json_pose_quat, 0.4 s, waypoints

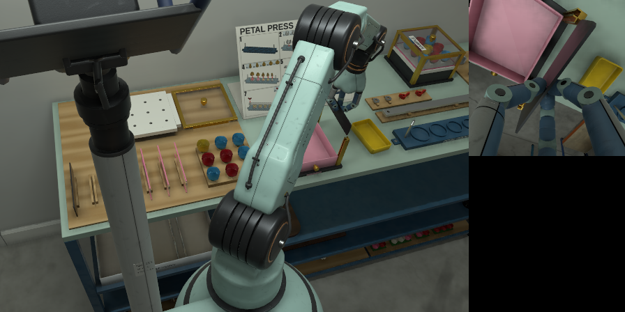R 372 -448 178, 5 0 -100, -3 -100 0, 0, tips 0 -9 146, 4 4 145, -6 4 145. Base. Camera -405 216 1030, 60 -27 -75, -33 -94 7
{"arm": {"position": [0.372, -0.448, 0.178], "rotation": [0.001, -1.000, 0.013, -0.025], "gripper": 0.000, "thumb": [0.000, -0.009, 0.146], "index": [0.004, 0.004, 0.145], "middle": [-0.006, 0.004, 0.145]}, "base": [0.000, 0.000, 0.000]}

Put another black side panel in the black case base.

{"arm": {"position": [0.375, -0.452, 0.172], "rotation": [0.011, -1.000, 0.009, -0.028], "gripper": 0.019, "thumb": [0.000, 0.012, 0.133], "index": [-0.018, -0.010, 0.127], "middle": [0.018, -0.010, 0.126]}}
